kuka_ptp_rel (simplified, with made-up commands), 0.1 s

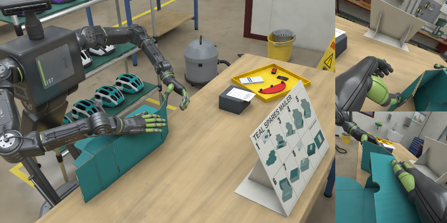R joints 63 30 -68 90 91 -46 -7, 502 28 957, -14 39 -91, 54 80 26, 28, tips 56 104 73, 27 142 97, 4 153 102, -18 147 95, -40 123 85. L joints 21 76 -42 110 76 -11 64, 496 266 956, 26 -81 -52, -95 -30 -1, 57, tips 15 -12 124, 21 -84 125, 4 -85 125, -13 -85 121, -27 -87 109. Torso joints 442. Base. Camera 1268 -747 1768, -52 65 -55, 81 59 -7

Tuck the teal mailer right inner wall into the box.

R: GRIP(29.3)
R: SET_index({index_x -1.1, index_y -1.3, index_z 2.7})
L: PTP_REL {A1 -7.68, A2 -1.58, A3 7.01, A4 2.20, A5 -10.46, A6 -0.30, A7 9.43}
L: GRIP(62.1)
L: SET_thumb({thumb_x -0.8, thumb_y 1.3, thumb_z 0.2})
